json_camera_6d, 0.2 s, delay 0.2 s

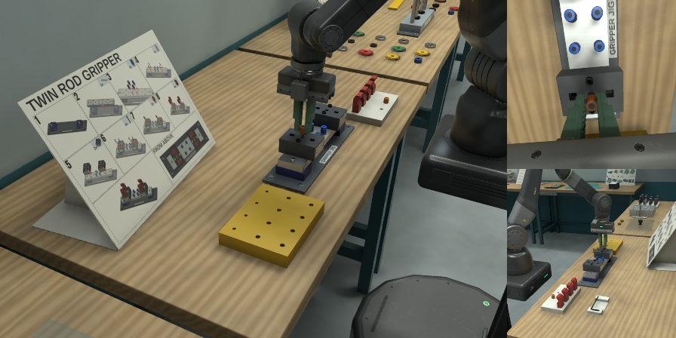R 107 -93 1102, -1 85 53, 89 26 -38, 13. Base. Camera 616, 1 -85 -53
{"arm": {"position": [0.107, -0.093, 1.102], "rotation": [0.459, -0.467, 0.756, 0.888, 0.256, -0.382], "gripper": 0.013}, "base": [0.000, 0.000, 0.000]}

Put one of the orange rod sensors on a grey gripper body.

{"arm": {"position": [0.107, -0.088, 1.105], "rotation": [0.460, -0.466, 0.756, 0.888, 0.254, -0.383], "gripper": 0.000}, "base": [0.000, 0.000, 0.000]}
